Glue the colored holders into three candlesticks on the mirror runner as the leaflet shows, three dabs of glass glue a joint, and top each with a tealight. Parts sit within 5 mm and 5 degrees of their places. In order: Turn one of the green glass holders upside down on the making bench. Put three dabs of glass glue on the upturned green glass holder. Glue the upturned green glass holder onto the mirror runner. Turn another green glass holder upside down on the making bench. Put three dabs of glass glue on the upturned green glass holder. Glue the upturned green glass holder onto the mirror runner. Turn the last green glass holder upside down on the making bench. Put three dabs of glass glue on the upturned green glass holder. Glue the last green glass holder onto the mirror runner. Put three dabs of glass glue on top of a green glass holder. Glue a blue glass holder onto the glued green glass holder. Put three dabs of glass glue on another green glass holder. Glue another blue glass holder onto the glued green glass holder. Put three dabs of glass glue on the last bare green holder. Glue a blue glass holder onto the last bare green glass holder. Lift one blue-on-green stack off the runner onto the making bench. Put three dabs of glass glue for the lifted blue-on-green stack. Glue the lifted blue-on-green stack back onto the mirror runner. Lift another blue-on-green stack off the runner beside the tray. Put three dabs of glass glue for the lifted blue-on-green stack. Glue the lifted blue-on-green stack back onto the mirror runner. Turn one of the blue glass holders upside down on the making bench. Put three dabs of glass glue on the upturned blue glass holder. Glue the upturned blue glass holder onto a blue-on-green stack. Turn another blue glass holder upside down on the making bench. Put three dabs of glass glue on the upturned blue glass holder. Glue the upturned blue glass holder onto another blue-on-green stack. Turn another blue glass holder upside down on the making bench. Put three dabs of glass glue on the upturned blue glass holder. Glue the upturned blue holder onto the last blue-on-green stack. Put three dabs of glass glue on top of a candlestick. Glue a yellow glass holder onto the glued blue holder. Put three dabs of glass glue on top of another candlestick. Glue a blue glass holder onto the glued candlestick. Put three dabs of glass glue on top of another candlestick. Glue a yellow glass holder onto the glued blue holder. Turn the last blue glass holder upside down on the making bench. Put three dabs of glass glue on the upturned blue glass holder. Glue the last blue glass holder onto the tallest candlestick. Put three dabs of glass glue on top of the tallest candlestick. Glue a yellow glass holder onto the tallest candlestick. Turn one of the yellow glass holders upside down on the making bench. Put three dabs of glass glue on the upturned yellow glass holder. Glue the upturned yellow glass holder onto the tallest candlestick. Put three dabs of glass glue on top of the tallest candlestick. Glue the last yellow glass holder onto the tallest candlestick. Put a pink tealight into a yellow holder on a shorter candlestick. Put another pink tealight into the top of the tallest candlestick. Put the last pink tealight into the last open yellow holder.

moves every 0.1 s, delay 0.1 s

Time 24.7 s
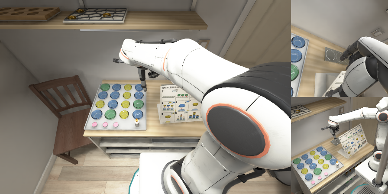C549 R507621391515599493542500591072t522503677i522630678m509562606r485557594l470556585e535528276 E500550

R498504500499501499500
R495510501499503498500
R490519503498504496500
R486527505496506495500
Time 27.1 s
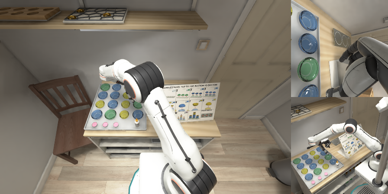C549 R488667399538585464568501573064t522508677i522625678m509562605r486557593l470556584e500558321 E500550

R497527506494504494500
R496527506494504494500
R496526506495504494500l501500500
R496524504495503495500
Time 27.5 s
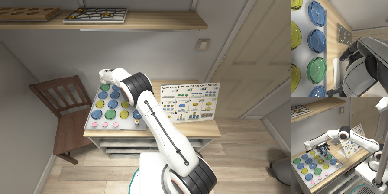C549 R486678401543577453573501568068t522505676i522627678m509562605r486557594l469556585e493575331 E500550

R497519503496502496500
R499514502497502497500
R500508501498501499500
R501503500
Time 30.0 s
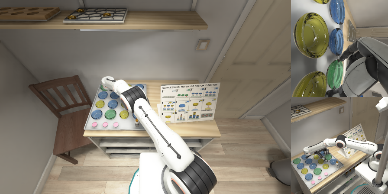C549 R485695403546571447576500566068t522505676i522628678m509562605r486557594l470556584e488600338 E500550

hold
hold
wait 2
Rt500506500i500493500
Rt500507500
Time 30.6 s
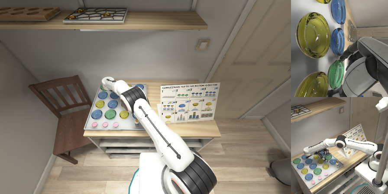C549 R485696403546571447575500566068t522505676i522628678m509562605r486557594l470556584e488601338 E500550

Rt500507500i500493500
Rt500506500i500494500
Rt499500500i500494500
Rt500502500i500498500
Rt500506500i500495500m500500498r500500498l500500499
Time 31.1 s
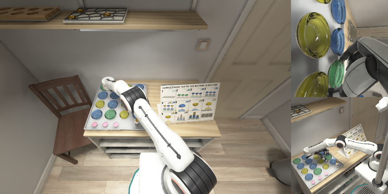C549 R485696403546571447575500566058t522511676i522618678m509562605r486557594l470556584e488601338 E500550

Rt500511500i500492500m500499495r500500496l501500496
Rt500512500i500490500r500500496
Rt500512500i500489500m500500495r500500496l501501496
Rm500500495r500500496l501501496
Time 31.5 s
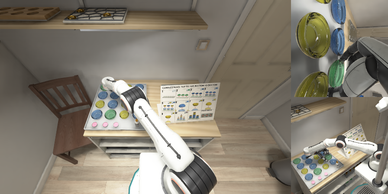C549 R485696403546571447575500566055t522513676i521618678m509561600r486557590l470556581e488601338 E500550

Ri501489500r500501496
Rm500500496r500501496l500501497
Rm500500496r500501496l500501497
R500497499m500500496r500501496l500501497
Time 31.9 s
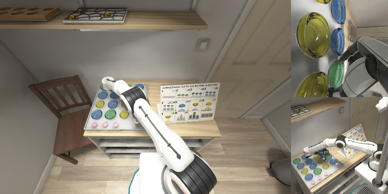C549 R485696403546571447575500566055t522513677i521618678m509561595r486557585l470557576e488601338 E500550

R500494500m500501496r500501496l500501497
R501490500
R501487499m500502498r499502498l500501498
R501485499
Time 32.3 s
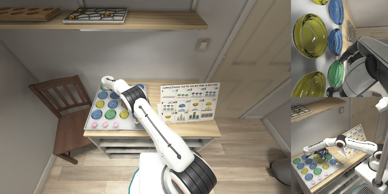C549 R485694403546571447575500566056t522513677i522618678m509562590r486558581l469559573e488600338 E500550

R501485499
R501484499m500501499r500502499
R501484499499501499500
R501486499
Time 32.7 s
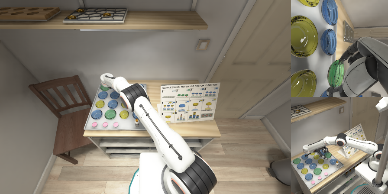C549 R485687403546571447576500566056t522513677i522618678m509564589r486561579l469559572e489595337 E500550

R501489499
R501492498
R501495498
hold
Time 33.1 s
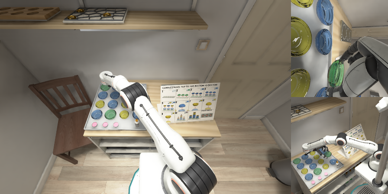C549 R485683403546571446576500565057t522513677i522618678m509564589r486561579l469559572e489594337 E500550

hold
R502498500501501501500
R504497500503503501500
R507494502506505502500
R509493503508507502500
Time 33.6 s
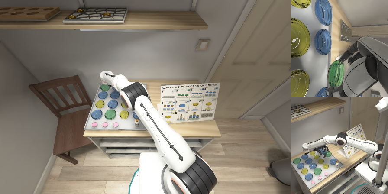C549 R486683403544572447577499563057t522513677i522618678m509564589r486561579l469559572e490592337 E500550

R511491504510510503500
R512491504511511503500
R513490505512511503500
R512491505512511503500
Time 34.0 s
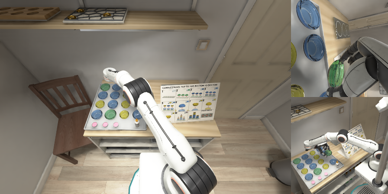C549 R489681405534581452585494552057t522513677i522618678m509564589r486561579l469559572e494586337 E500550

R512492505512511503500
R512492505512511503500
R512491504512511504500
R512490503511511504500
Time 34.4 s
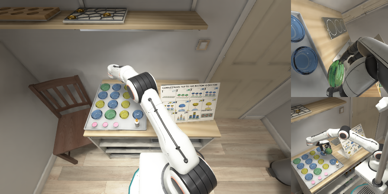C549 R493679409523590463593491535057t522513677i522618678m509564589r486561579l469559572e498578336 E500550

R512490503512512503500
R512492503512511503500
R512493504511511503500
R512492504511511503500
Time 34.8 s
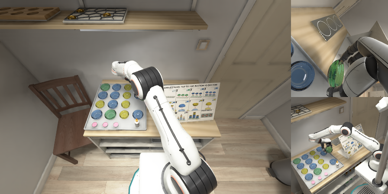C549 R498676411513597477598491517056t522513677i522618678m509564589r486561579l469559572e503571334 E500550

R510491504512511503500
R510491504512511503500
R511491504512511503500
R512492504511511503500
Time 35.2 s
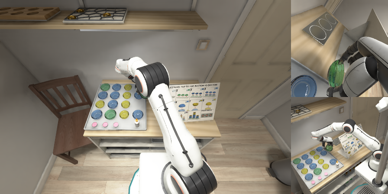C549 R501673414505600493600494499056t522513677i522618678m509564589r486561579l469559572e507565332 E500550

R512494504511511501500
R512497505511511499500
R512500506511510497500
R513501508511510495500
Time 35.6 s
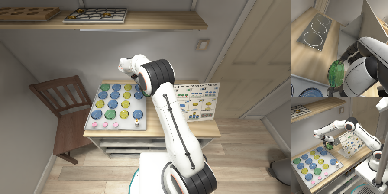C549 R506672418504599510598498481056t521513677i522618678m509564589r486561579l469559572e510561330 E500550

R513503508511511494500
R513504507511511494500
R513504507511510493500
R513503508511510493500
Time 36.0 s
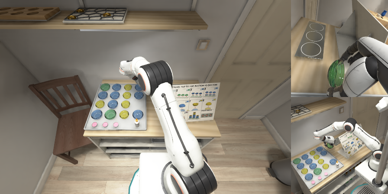C549 R512673422515596525593495465056t521513677i522618678m509564589r486561579l469559572e509564332 E500550

R512504509512510493500
R513505509512511493500
R513504509511510494500
R513504509511510494500
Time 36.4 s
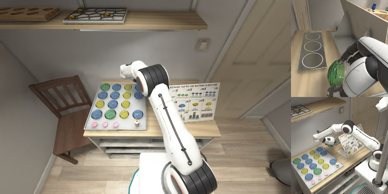C549 R518675427530588537586493449056t521513677i522618678m509564589r486561579l469559572e507571336 E500550

R513505509511510493500
R513506509511510493500
R513506509512511494500
R512506509511510494500
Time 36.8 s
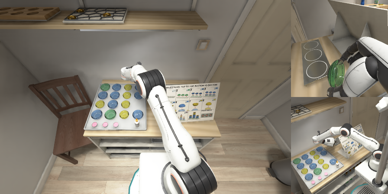C549 R524677432544577545576494435056t521513677i522618678m509564589r486561579l469559572e506580341 E500550

R511506508510508494500t502512500
R509507506509507494500
R506507503508504494500
R503509501507502494500
